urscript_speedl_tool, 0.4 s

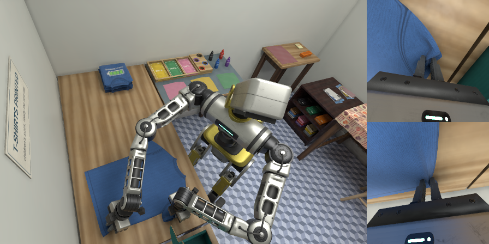R -163 1011 203, -42 88 -22, 47 0 -88, 13. L 117 1014 268, 0 100 -1, 47 0 -88, 15. Base. Camera 1028, 12 78 61, 99 -15 0

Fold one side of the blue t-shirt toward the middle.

speedl(in_tool([0.001, -0.011, -0.001, 0.00, 0.01, -0.01]), a=5) # right
rq_move(241) # right
speedl(in_tool([0.000, -0.012, 0.000, -0.01, 0.00, 0.00]), a=5) # left
rq_move(238) # left
set_base([0.000, 0.000, 0.000])
